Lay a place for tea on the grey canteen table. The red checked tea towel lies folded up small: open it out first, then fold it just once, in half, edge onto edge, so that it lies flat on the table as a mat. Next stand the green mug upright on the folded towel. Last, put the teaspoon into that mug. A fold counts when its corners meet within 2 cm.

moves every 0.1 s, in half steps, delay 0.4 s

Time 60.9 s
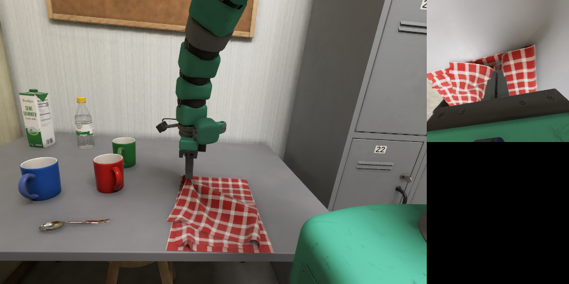C518 R486575400501600500498500600002e504463364

R501530548
R500518523
hold
hold
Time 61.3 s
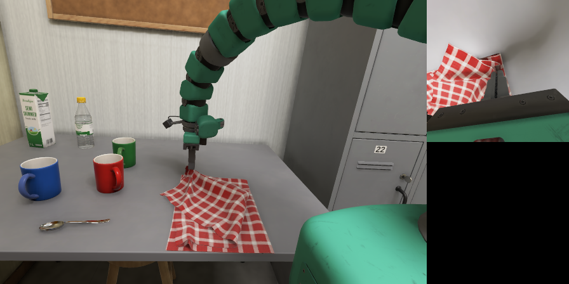C518 R486580421501600500498500600002e515474385

hold
hold
hold
hold
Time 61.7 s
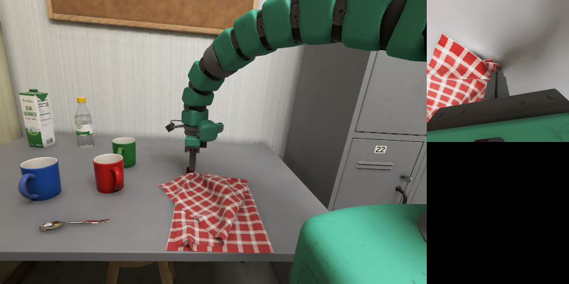C518 R486584428500600500498500600002e517480391

hold
R500506500
R500514500
R499512498
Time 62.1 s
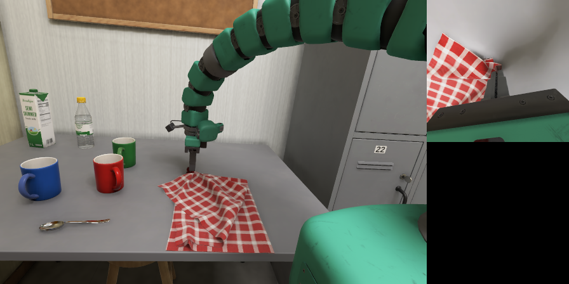C518 R486584428500600500498500600002e517480391

R501502497
hold
hold
hold
